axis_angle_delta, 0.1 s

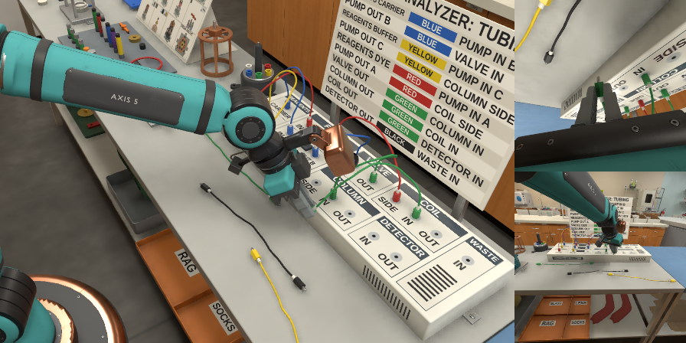R 597 -393 112, 35 -36 -86, 72 70 0, 12. Camera 105 -848 769, 48 59 -65, 78 -63 0

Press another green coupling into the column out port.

position: 1.5 -0.9 0.6; rotation: -0.71 -0.69 -0.17 8.6; gripper: 0.0
